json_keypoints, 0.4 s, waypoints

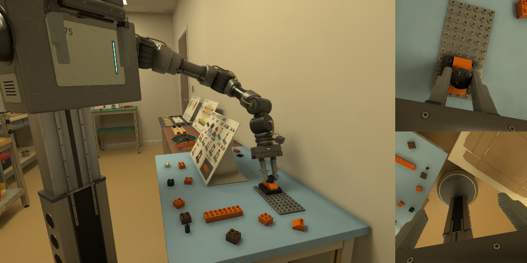R 363 -133 487, 0 0 -100, 0 -100 0, 110. L 554 411 68, 28 -28 -92, -71 -70 0, 30. Camera 739 -378 439, -53 81 -23, 84 54 -3
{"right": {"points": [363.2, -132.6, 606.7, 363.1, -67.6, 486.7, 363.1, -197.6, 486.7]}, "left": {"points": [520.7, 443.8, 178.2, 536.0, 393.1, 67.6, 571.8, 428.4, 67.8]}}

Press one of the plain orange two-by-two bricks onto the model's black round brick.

{"right": {"points": [363.4, -132.5, 606.5, 363.3, -67.5, 486.6, 363.4, -197.5, 486.5]}, "left": {"points": [520.9, 444.1, 179.8, 531.5, 388.9, 69.1, 576.5, 433.2, 69.4]}}
